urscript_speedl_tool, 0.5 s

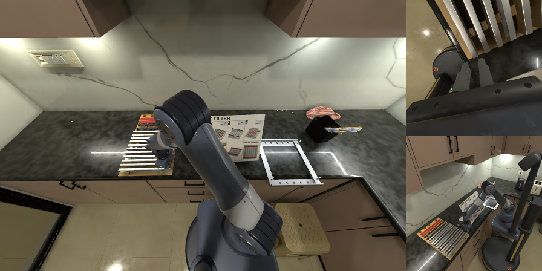R -196 700 341, 1 100 0, 13 0 99, 19. Base. Head 0 52. Camera 786, 0 78 62, 100 0 0

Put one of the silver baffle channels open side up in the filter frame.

speedl(in_tool([0.120, -0.013, 0.025, 0.00, 0.00, -0.28]), a=5)
rq_move(211)
set_base([0.000, 0.000, 0.000])
set_head([0.00, 0.00])
